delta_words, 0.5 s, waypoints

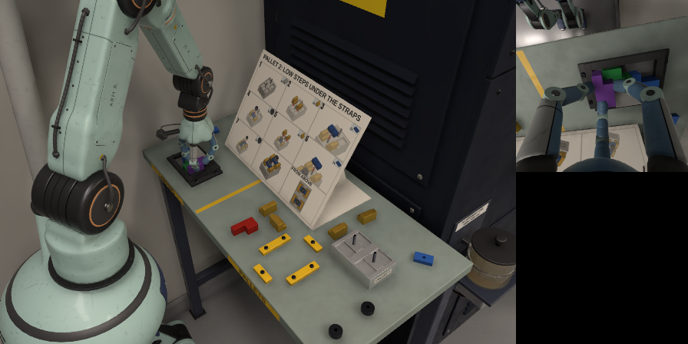R -198 773 962, -9 100 -1, 8 2 100, 28, tips 0 -20 146, 23 14 147, -16 11 146. Base. Camera 1679, -3 65 76, 100 4 0

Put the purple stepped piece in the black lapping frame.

R right 1 down 3 tipleft 3 close 15t500505498i490493495m506499498 B500500500
